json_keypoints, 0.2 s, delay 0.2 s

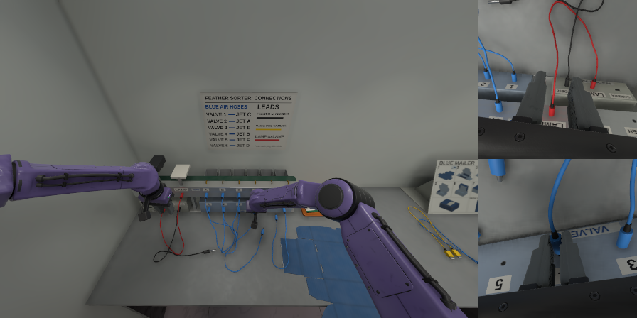R 623 -81 59, 38 1 -93, 0 100 1, 13. L 502 282 250, 13 -1 -99, 9 100 0, 29. Base. Head 0 38. Camera 137 0 787, 79 0 -62, 0 -100 0
{"right": {"points": [577.9, -81.3, 170.5, 622.8, -97.0, 59.2, 623.0, -64.2, 59.4]}, "left": {"points": [486.1, 283.5, 369.3, 504.2, 306.5, 250.3, 499.6, 257.3, 250.4]}, "base": [0.0, 0.0, 0.000], "head": [0.000, 0.665]}

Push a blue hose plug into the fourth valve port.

{"right": {"points": [581.2, -81.0, 170.5, 626.2, -90.3, 59.2, 626.3, -70.3, 59.4]}, "left": {"points": [486.0, 283.5, 369.3, 504.1, 306.6, 250.4, 499.5, 257.3, 250.4]}, "base": [-0.1, 0.0, 0.000], "head": [-0.001, 0.664]}
